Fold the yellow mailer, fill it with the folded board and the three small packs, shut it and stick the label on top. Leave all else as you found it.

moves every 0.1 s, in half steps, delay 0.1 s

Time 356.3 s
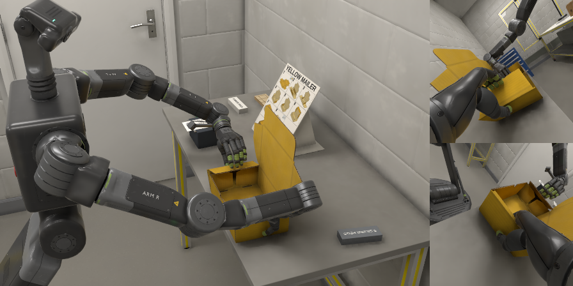C531 R533745529496600503435495576001t522554617i521574627m503565626r485558625l470593608e487686479 L508729596517578440477562575058t515490624i521417625m503417625r488417622l472414610e430671643

L513494463521500506500m501500500
L512496461521500506500e520460494
L511498465521500506500
L511500469523500506500
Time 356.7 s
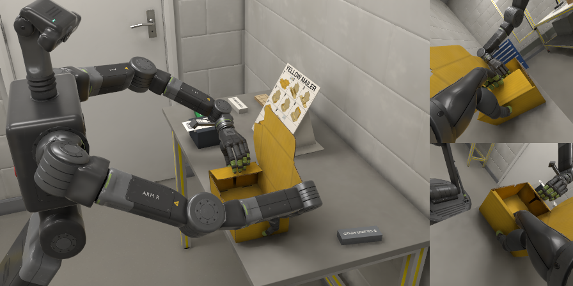C531 R533745529496600503435495576001t522554617i521574627m503565626r485558625l470593608e487686479 L510728590514587452475550583059t515491624i521417625m504416625r488417622l472414610e433664643

L508504477523500506500
L505508485521500506500
L503510492521500508500t500498500
L503510494521500508500m500501499
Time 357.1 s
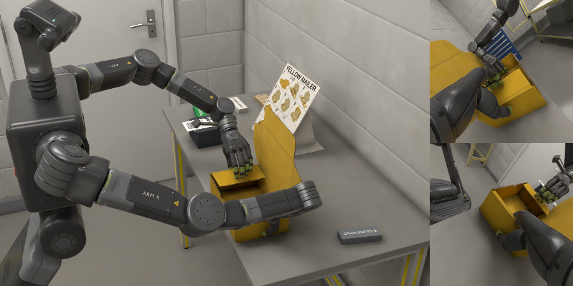C531 R533745529496600503435495576001t522554617i521574627m503565626r485558625l470593608e487686479 L511729586510593466473536589059t515491624i521417625m504416625r488417622l472414610e437657641

L503510494523500506500t500498500
L503512494523500506500m500501500
L502516496523500506500
L502516496521500506500t500498501
